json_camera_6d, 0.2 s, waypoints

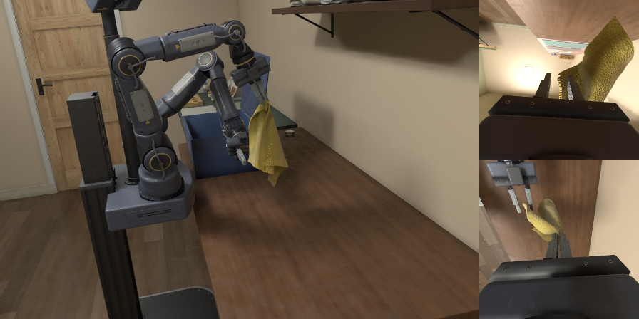R 74 -189 1328, 43 82 38, 87 -49 5, 4. L 35 2 1432, 24 55 -80, 97 -15 19, 32. Base. Camera 711, -8 -94 -33
{"right": {"position": [0.074, -0.189, 1.328], "rotation": [-0.224, -0.311, 0.924, 0.872, -0.487, 0.047], "gripper": 0.004}, "left": {"position": [0.035, 0.002, 1.432], "rotation": [0.016, 0.819, 0.573, 0.970, -0.152, 0.189], "gripper": 0.032}, "base": [0.000, 0.000, 0.000]}

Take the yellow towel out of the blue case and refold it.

{"right": {"position": [0.074, -0.189, 1.328], "rotation": [-0.225, -0.310, 0.924, 0.872, -0.486, 0.049], "gripper": 0.000}, "left": {"position": [0.036, 0.002, 1.433], "rotation": [0.017, 0.819, 0.573, 0.970, -0.152, 0.189], "gripper": 0.021}, "base": [0.000, 0.000, 0.000]}
